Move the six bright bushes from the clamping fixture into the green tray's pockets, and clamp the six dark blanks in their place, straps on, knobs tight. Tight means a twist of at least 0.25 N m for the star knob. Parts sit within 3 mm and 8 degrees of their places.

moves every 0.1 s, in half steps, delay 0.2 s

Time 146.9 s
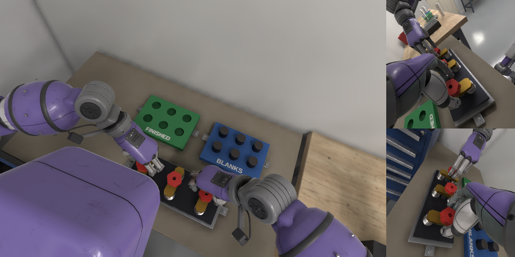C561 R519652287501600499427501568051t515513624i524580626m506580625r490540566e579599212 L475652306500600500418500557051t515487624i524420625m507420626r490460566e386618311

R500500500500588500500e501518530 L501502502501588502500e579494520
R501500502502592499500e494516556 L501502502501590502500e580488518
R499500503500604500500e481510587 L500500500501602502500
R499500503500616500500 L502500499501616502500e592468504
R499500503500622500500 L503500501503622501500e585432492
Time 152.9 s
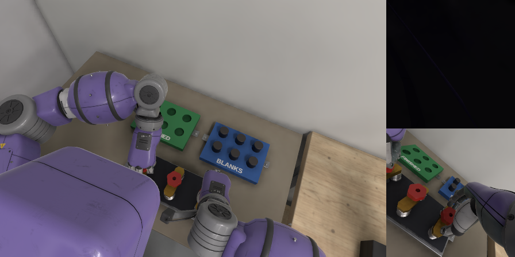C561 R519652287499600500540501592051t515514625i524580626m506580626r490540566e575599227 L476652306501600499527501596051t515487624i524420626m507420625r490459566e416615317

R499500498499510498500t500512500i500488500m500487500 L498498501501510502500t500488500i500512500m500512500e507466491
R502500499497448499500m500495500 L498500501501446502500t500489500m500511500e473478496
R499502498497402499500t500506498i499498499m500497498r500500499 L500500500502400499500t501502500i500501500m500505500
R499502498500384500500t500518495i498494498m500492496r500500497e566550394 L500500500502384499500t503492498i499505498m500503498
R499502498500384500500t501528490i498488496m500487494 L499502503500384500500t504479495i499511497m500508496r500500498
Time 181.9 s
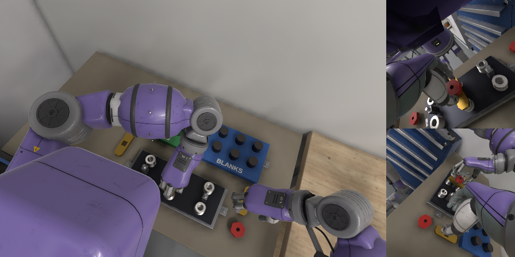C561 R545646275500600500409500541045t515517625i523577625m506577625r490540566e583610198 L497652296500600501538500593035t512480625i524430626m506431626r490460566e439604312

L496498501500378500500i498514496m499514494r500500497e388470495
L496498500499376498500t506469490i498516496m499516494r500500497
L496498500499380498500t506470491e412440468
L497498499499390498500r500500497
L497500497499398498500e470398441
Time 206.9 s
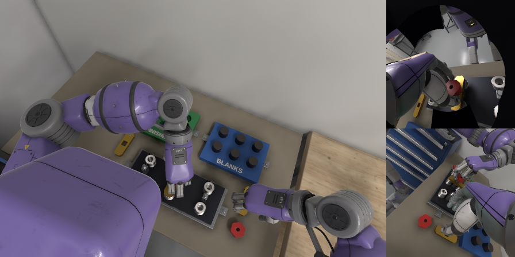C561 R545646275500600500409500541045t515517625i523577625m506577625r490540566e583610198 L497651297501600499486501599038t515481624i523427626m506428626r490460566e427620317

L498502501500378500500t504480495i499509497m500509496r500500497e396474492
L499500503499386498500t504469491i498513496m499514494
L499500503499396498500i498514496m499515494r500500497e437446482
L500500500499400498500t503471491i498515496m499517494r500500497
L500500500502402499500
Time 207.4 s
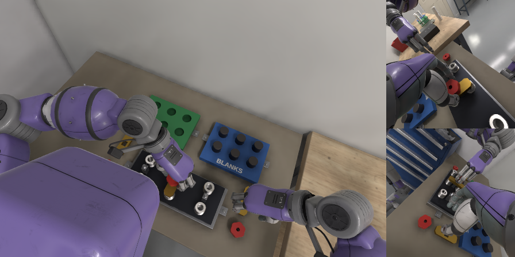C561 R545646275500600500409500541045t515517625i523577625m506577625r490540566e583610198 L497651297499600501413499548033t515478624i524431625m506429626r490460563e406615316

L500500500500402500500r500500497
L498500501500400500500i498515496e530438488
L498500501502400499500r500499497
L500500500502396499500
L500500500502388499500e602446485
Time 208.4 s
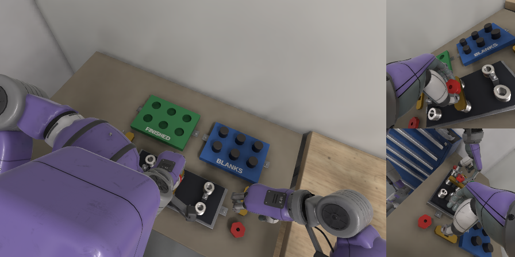C561 R545646275500600500409500541045t515517625i523577625m506577625r490540566e583610198 L498651297500600499485499401032t516477624i524431625m506430626r490458557e428588308

hold
hold
L497480499500502500500t501474492i498515496m500515494
L491462504500506500500t500478494i498513497m500513495
L469462514502524499500t500482496i498510498m500511496
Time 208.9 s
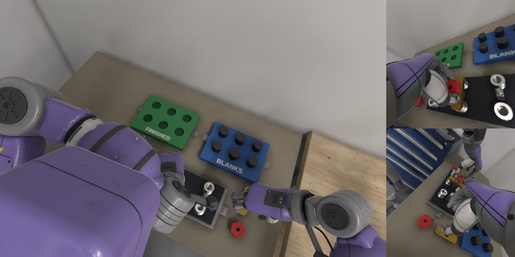C561 R545646275500600500409500541045t515517625i523577625m506577625r490540566e583610198 L498651297500600500510500400032t516477624i524431625m506430626r490457556e435586306

L446476528500544500500t500488497i499507498m500509497e391500513
L422492542500564500500e342532520
R494500502 L405506548500576500500t500486497e309580518
R477500511 L400514551500580500500t501484497e299602492
R454500520 L400514551500580500500
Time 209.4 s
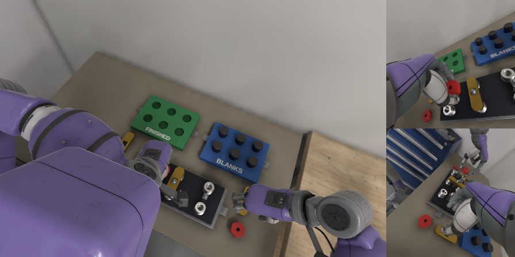C561 R545646275500600500409500541045t515517625i523577625m506577625r490540566e583610198 L487644302500600500479500402033t515479624i524432625m506430625r490457556e413587308

R435500530 L403512549500578500500
R422502536 L404510547501574502500
R419504539e488476563 L408508545501572502500t501485497
R418504537e484472562 L409508547500572500500
R415502536e481476566 L409508547500574500500
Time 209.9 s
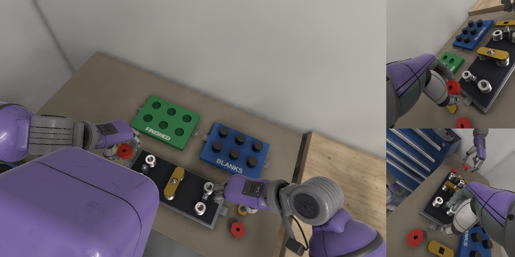C561 R532646281500600500409500541045t515517625i523577625m506577625r490540566e582607207 L461647315500600500420500440033t515479624i524432625m506430625r490457556e367611297

R412500537501498502500e475476572 L410514544500578500500
R411502542e469474575 L423526539500578500500
R416508542e463476575 L448556527500578500500
R429516537500498500500 L475578512501568502500
R454536525 L491584504501546502500
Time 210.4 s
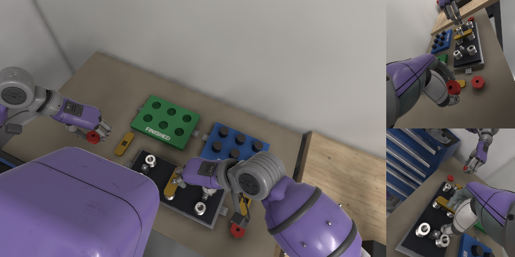C561 R509647291500600500408500540045t515517625i523577625m506577625r490540566e576600226 L437651326501600500400501504033t515479624i524432625m506430625r490457556e356619287

R478550511 L498570501501522502500i498506499
R492544501 L501548497
R495530498t500506500i500496500m500496500 L501530497t501491499i499503500m500505499
R499514498503504501500t500512500i500491500m500490500 L500514500502504499500t500498500i501501500m500501500
R500504500t500514500i500488500m500488500 Lt500501500i501500500m500499500
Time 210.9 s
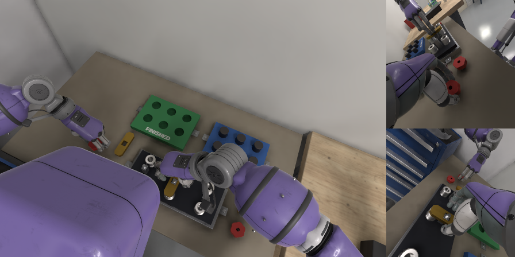C561 R498656297500600499408500539045t515517625i523577625m506577625r490540566e571601237 L434669328500600500408500539033t515479624i523431625m506430625r490457556e360622291

R501500502500502500500t500512500i500488500m500488500 Lt500501500i500499500m500499500
Rt500503499i500499500m500499500 Lt500502500i500498500m500498500
R500500500t501508497i500499499m500498498r500500498 Lt500502500i500497500m500497500
Rt501515495i499497498m500496497r500500497 Lt500506500i500492500m500492500r500501502
Ri499495498r500500497 Lt500506500i500491500m500491500r500501505
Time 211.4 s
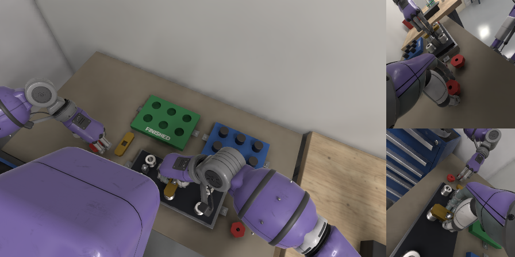C561 R497658297500600500409500541025t515526626i524566626m506566626r490540566e571602237 L434671328500600501409500541038t515482624i524430626m506428626r490457556e360622291

Rt501514496i499492498m500492497r500500497 Lt500504500i500493500r500501505
Rr500500497 Lr500501506
R500496500r500500497 Lr500501505
R500480500r500500497e497486497 Lr500501504
R500462500e495476493 L502496499500496500500
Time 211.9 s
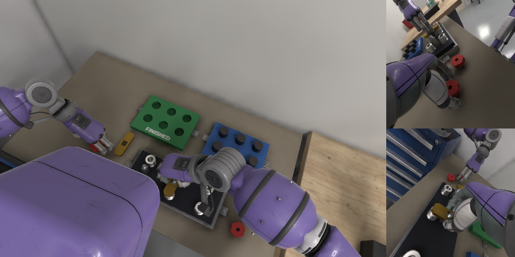C561 R497658297500600500409500541023t515529624i523567625m507567625r490540562e572602237 L434671328500600501409500541053t515488624i524420626m506418626r490459562e360622291

R507444497t501514496r500501497 L502484499
R521436494 L500468500
R551456486500502500500 L498450501
R579486477r500501499e532518444 L499438498498498501500t500497500i499503500m500503500
R597506472e534526435 L503434497498496501500i499502500m500502500
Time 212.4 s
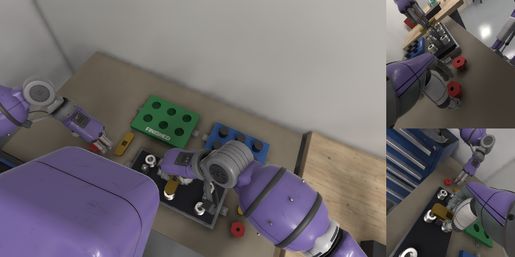C561 R499648296500600500409500541023t515529624i523567625m507567625r490541557e572598234 L434668328500600501408500539054t515488624i524419626m506418626r490460566e360622291

R600512471e531528432 L509436496500496500500t500492500i499504500m500504499r500500499e505480507
R602512470r500501499e527530433 L522450489500496500500t500499500i500501500m500501500r500500501e509480505
R600510471e522532437 L535466480501494502500t500495499i500503499m500504499r500500499
R603512472499502498500e516530444 L551482471500494500500t500501500i500501500m500501500r500500501
R607512470e512522444 L561490465500494500500m500501500
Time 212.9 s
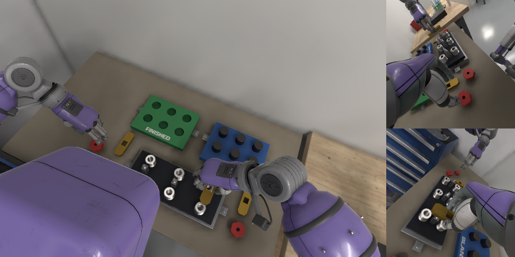C561 R524648289499600500409499541023t515529624i523567625m507567625r490542556e580604216 L436652327500600500407500536045t515482624i523423626m506422625r490460565e361618292

R604512469 L563496464500496500500
R598512472 L561496465500496500500
R597516472 L563498464499494498500
R584524473 L564496461499494498500
R555550482500502500500 L562496462500494500500
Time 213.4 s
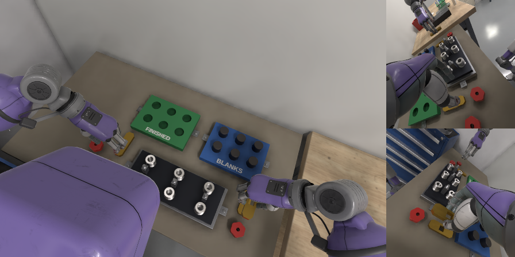C561 R551651281500600500409500542023t515529624i523567625m507567625r490543555e583611202 L452649318499600501405499531044t515483624i523424626m506423625r490460566e366615297

R526574494e501516491 L561494465500496500500
R510578498 L561496465499496498500e542478524
R503564501 L561496463499496498500
R500546500 L559496464499496498500
R499532503t501511497i500495499m499494498 L556496467
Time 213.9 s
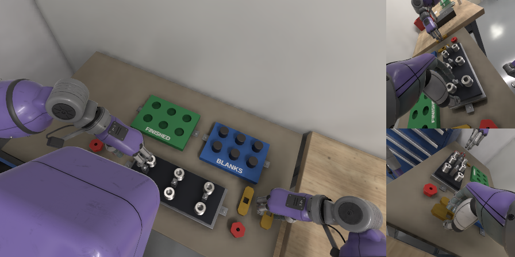C561 R564666278499600500410499543023t515529624i523567625m507567625r490543555e584617198 L469648308499600500404499527044t515483624i523424626m506423625r490460566e375611303

R498516501499498498500t500504499i500498499m500498499 L544498476
R498504501500496500500t500499500i500501500m500501500 L532498483
R499500498500496500500t500499500 L516498491
R500500500t500498500i500502500m500502500
Rt500498500i500502500m500503500 L500500500
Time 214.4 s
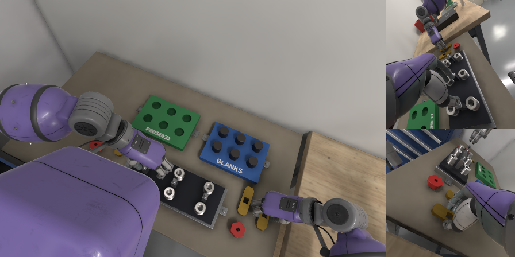C561 R564673278500600500409500542025t515527624i524568625m507568625r490543555e584619198 L482647301500600500403500525044t515483624i523424626m506423625r490460566e386607309

Rt500493500i500506500m500506500r500499502
Rt500490500i500508500m500507500r500499505
Ri500505500r500498507
Rr500498506
Rt500499500r500499505
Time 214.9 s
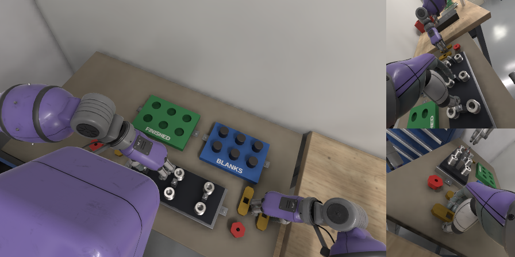C561 R564673278500600500409500541039t515521624i524574625m507574625r490542558e584619199 L482647300500600500403500525044t515483624i523424626m506423625r490460566e386607309

R500500500500498500500 L507500495
R500500500500496500500r500500502 L517502489e514486503
R500484500 L531502481e529482508
R499458498r500500501 L542502475
R498434501500506500500 L550504469
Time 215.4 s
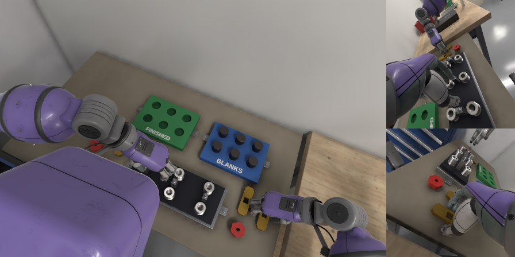C561 R564673278500600500408500540045t515517624i524576625m507577625r490540565e584619199 L484647299500600500403500525044t515483624i523424626m506423625r490460566e388606309

R498420505500512500500 L554504468
R498430527500516500500e497474514 L554504468
R499454556500520500500e497472540 L554504468
R500480582498522501500m499500500e494478561 L554504468
R497494596500522500500e491482579 L554504468502502499500
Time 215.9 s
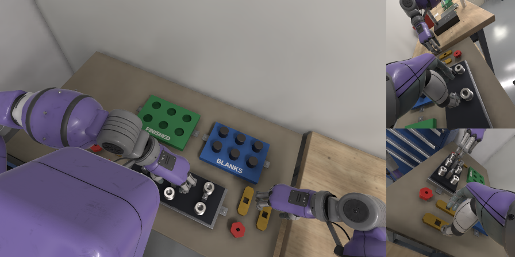C561 R564657280500600500411500546045t515517624i524576625m507577625r490540566e584614199 L497648291500600500403500525044t515483624i523424626m506423625r490460566e402602313

R498500602500520500500e485486581 L552506469
R498502604502522499500e480486585 L550508469
R501502605502522499500 L541518477
R503502604502522499500 L528530484
R500508597502522499500 L516538491e519512503
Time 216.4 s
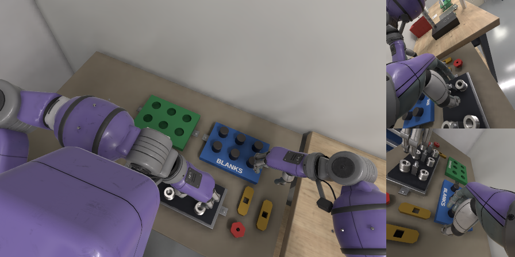C561 R563654305500600499422500563045t515517624i524576625m506577625r490540566e580609220 L512649283500600501403499526044t515483624i523424626m506423625r490460566e418599314

R497514589502522499500 L507544495e510510503
R499530563501516497500 L501538497500502500500
R499548535501510497500 L499530498
R501550514502506499500 L499520498
R501538504t500501500i500499500m500499500e503512501 L499516498t500499500i500502500m500501500
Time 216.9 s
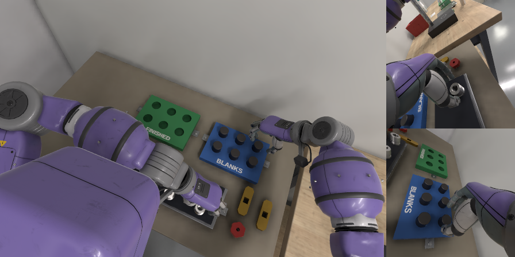C561 R563657328500600499435500576045t515517624i524576625m506577625r490540566e572610240 L516659280500600500404500527044t515483624i523424626m506423625r490460566e424601314

R503520501502502499500t500507500i500493500m500494500 L500510500500498500500t500493500i500507500m500507500
R502508499502504499500t500512500i500488500m500488500 L501504502500496500500t500488500i500512500m500512500
R502502499500504500500t500512500i500488500m500488500 L500502500500496500500t500488500i500513500m500512500
Rm500489500 L500500500t500489500i500506500m500511500
Rt500501499i500501499m500502499r500500499 Lt500502500i500500499m500502500
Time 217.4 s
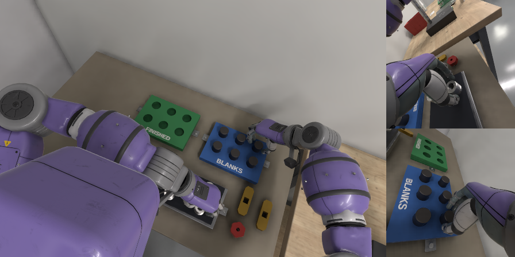C561 R563666330500600500438500579032t515523624i524570625m506570625r490540566e572613240 L516663280500600500403500525032t515477624i523431626m506430625r490460566e424603315

Rt500507498i499499499m500501498r500500497 Lt501495498i500505498m500501498r500500499
Rt501512496i499497498m500498497 Lt501490497i499508498m500503498r500500497
R499484498t501511497r500500497 L499484498t501489497i499507499m500503498
R499464498t501512497i499493499m500494499r500500497 L497460499m500504499r500500497
R494438491500498500500i499492499 L497430499499498498500t501489497i499507498r500500497
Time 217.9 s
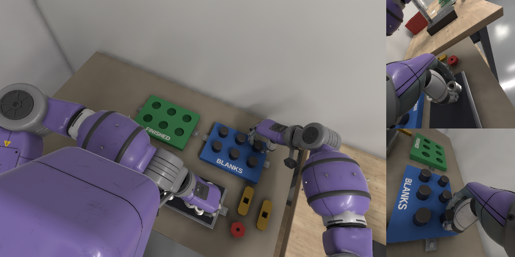C561 R564665330500600500439500579024t515527624i524566625m506566624r490540564e572613240 L516663280500600501403500525023t515474624i524435625m506435625r490460565e424603315

R489422483500496500500i499492498r500500497 L497408503499496498500i499508498r500500497e486458486
R474432461500492500500m500494498 L492420523500492500500t502488497m500505498r500500497
R456454438500490500500r500501497e522468442 L484450552500490500500t502486497i498509498m500506498r500499497
R446468423500488500500e526472429 L475476579500490500500
R440470419500488500500e523480428 L468494599500488500500i498509497r500499498
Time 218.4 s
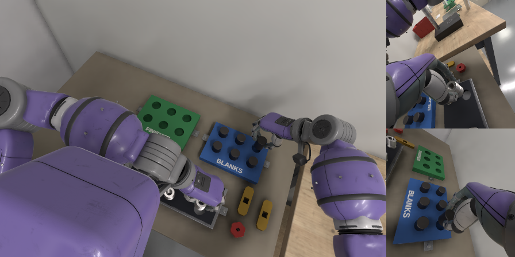C561 R561651326500600500436500577023t515527624i524565625m506566625r490540559e573607236 L515646282500600501402500521022t515473624i524435626m506436625r490460560e421595312

R436478420498488501500r500501498e519490434 L466504604500488500500r500499498
R431482420498488501500e515492445 L464506609501488502500
R427488424499488503500e510494451 L467508608501490502500
R424492429499486503500e509502462 L476510607500490500500r500499499
R421496432498486501500e509512473 L484512605500488500500
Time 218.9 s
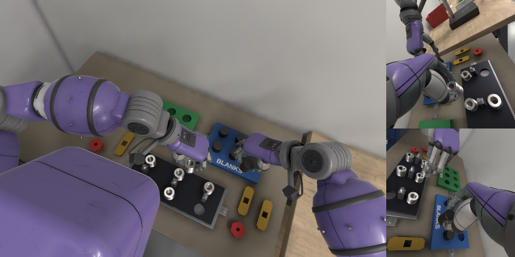C561 R545644305501600501429500570023t515527624i524565625m506565625r490542556e579602218 L507643307500600500401500511022t515473624i524436626m506436625r490458557e409600314

R422494434498488501500e506504476 L490512605500488500500
R424498438499488503500e502502484 L498516604503488501500
R424502444499488503500e504510494 L507518605503488501500
R443528460498490501500 L514526600502490499500
R467558477498492501500 L514536595502490499500
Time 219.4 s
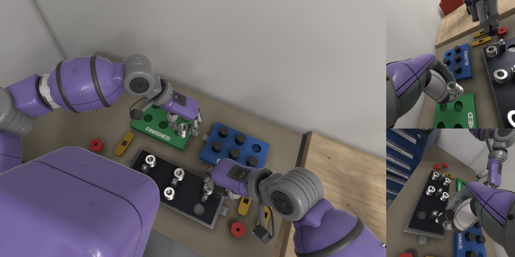C561 R524643287500600501421500561023t515527624i524565625m506565625r490542556e581603210 L502647336500600500400500501022t515473624i524436626m506436625r490457556e409607315

R487570490 L511548566
R496562495501498502500 L508554531502496499500
R499546496 L505550507
R499532498 L502536499
R500518500 L500518500
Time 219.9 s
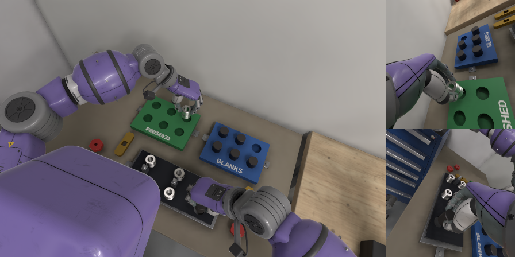C561 R516656281500600500418500557023t515527624i524565625m506565625r490542556e582609211 L505658356500600500400500494022t515473624i524436626m506436625r490457556e419614317

hold
L500506500
hold
hold
hold
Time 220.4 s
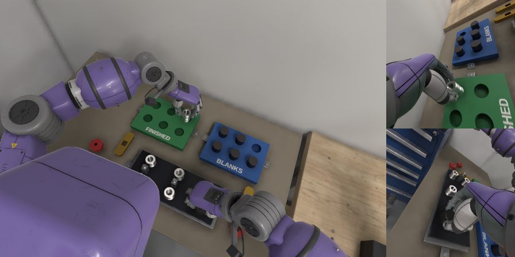C561 R516661280500600500417500556023t515527624i524565625m506565625r490542556e583611211 L505662356501600500400501493022t515473624i524436626m506436625r490457556e419617317

hold
L499504498
Rm500493497r500501500 L499502498
hold
L498500501
hold
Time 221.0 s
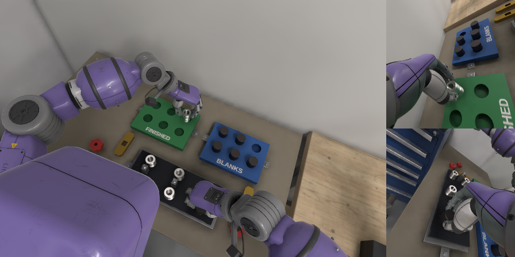C561 R516661280500600500417500556023t515527624i524565625m506565625r490543556e583611211 L505662356501600500400501493022t515473624i524436626m506436625r490457556e419617317

L498500501
L501498502
L503498503t503486496i499508498
L503500501
L500502500
L500504500
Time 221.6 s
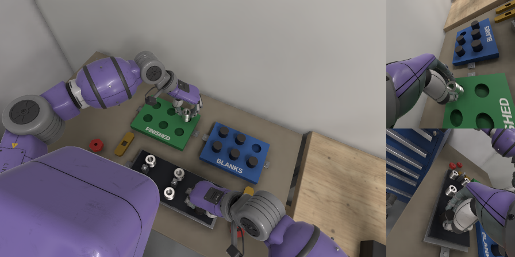C561 R516661280500600500417500556023t515527624i524565625m506565625r490543556e583611211 L505662357500600500400500493022t515473624i524436626m506436625r490457556e419617317

L500504500
L497504499
L498502501
L500502500
L500504500
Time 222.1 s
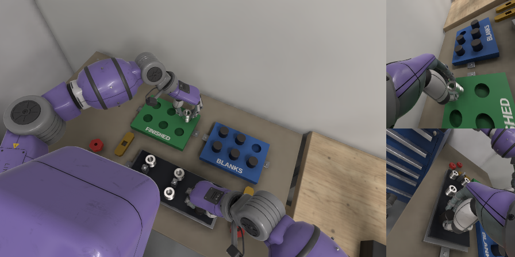C561 R516661280500600500417500556023t515527624i524565625m506565625r490543556e583611211 L505663357500600500400501493022t516473624i524435626m506436625r490457556e419618317

L499504498501500497500
L497504499
L498504501501500497500
L500504500501500497500t500487496i498509497
L500504500
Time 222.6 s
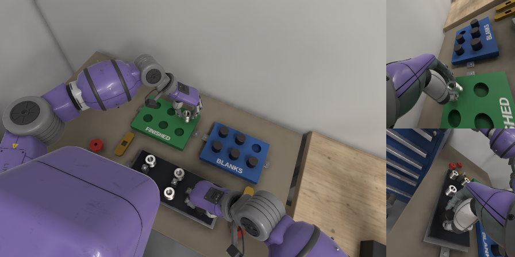C561 R516661280500600500417500556023t515527624i524565625m506565625r490543556e583611211 L505664356502600501400502493022t516473624i524435626m506436625r490457556e418618317

Ri499494499 L500504500501500497500
L500504500
L500504500
L500506500499500498500
L500506500
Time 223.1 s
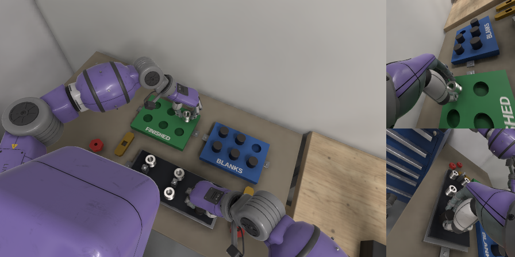C561 R516661280500600500417500556023t515527624i524565625m506565625r490543556e583611211 L505666357504600502400504494022t515473624i524436626m506436625r490457556e417620318

L500506500501500497500
L500508500
L500506500
hold
hold
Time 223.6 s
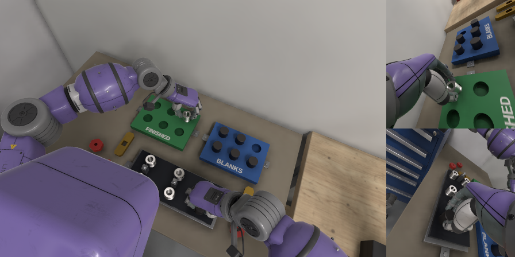C561 R516661280500600500417500556023t515527624i524565625m506565625r490543556e583611211 L505666357506600502400506493022t515473624i524436625m506436625r490457556e416620318

hold
L500500500
hold
hold
hold
hold
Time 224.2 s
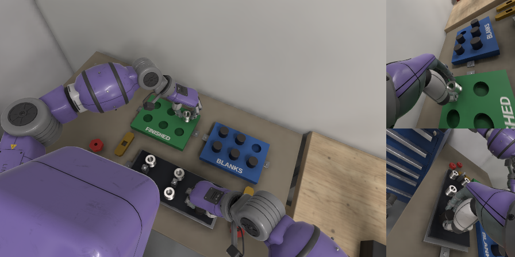C561 R516661280500600500417500556023t515527624i524565625m506565625r490543556e583611211 L505666357505600502400506493022t515473624i524436625m506436625r490457556e416620318

R500504500 L501502502498498505500t501491499i499505499m500504499
R500510500t501509498i499496499m500495498 L503502501496496510500t500498500i500501500m500501500
R500512500500498500500t500503499i500498499m500498499 L503502501497496510500t500501500i500499500m500499500
R500508500500496500500t500499500i500501500m500501500 L500498500t500501500i500499500m500498500
R500504500500496500500t500499500i500502500m500502500 L498476501t500501500i500498500m500498500
R500498500t500499500i500502500m500503500 L499452498t500502500i500497500m500497500
